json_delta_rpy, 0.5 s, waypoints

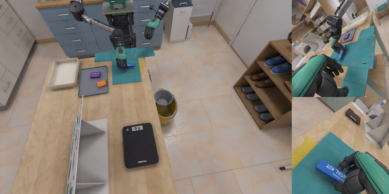R 583 6 905, 0 0 -100, 100 -1 0, 25, tips 15 28 124, 21 68 125, 4 68 125, -13 68 121, -28 66 109. L 399 216 998, 16 -19 -97, -62 75 -24, 37, tips 15 -21 124, 21 -73 126, 4 -73 125, -13 -73 122, -27 -75 109. Base. Camera 1391 65 1657, -55 6 -83, 14 99 -2

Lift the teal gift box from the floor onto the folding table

{"right": {"position": {"x": 0.2, "y": -0.3, "z": -8.4}, "rotation": {"roll": 0.1, "pitch": -0.1, "yaw": 0.0}, "grip": 0.11, "thumb": {"thumb_x": -0.2, "thumb_y": 5.4, "thumb_z": -0.9}, "index": {"index_x": 0.1, "index_y": -3.9, "index_z": -0.8}, "middle": {"middle_x": -0.1, "middle_y": -1.7, "middle_z": -0.1}, "ring": {"ring_x": 0.5, "ring_y": -1.5, "ring_z": 0.0}, "little": {"little_x": 0.1, "little_y": -0.1, "little_z": 0.0}}, "left": {"position": {"x": -0.2, "y": -0.1, "z": 0.1}, "thumb": {"thumb_x": 0.0, "thumb_y": -0.1, "thumb_z": 0.0}, "middle": {"middle_x": 0.0, "middle_y": -0.2, "middle_z": -0.1}, "ring": {"ring_x": 0.0, "ring_y": -0.1, "ring_z": 0.0}, "little": {"little_x": 0.0, "little_y": 0.7, "little_z": 0.0}}}
